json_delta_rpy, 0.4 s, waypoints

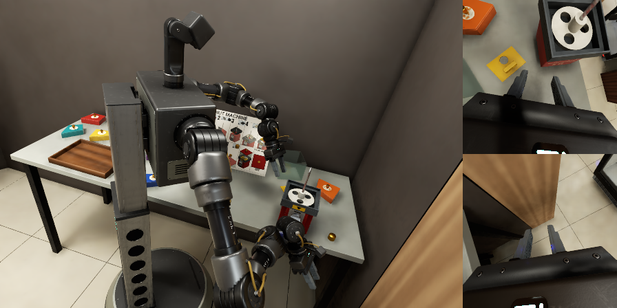R 403 -511 42, 34 -52 -78, -84 -55 0, 32. L 535 -67 159, 20 -53 -83, -90 -42 6, 49. Base. Camera -173 -840 841, 42 74 -52, 90 -42 13

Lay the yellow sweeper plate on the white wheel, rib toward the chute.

{"right": {"position": {"x": 0.1, "y": -0.6, "z": -0.6}}, "left": {"position": {"x": 72.9, "y": 16.3, "z": -11.9}, "rotation": {"roll": -1.5, "pitch": -0.5, "yaw": -18.2}}}
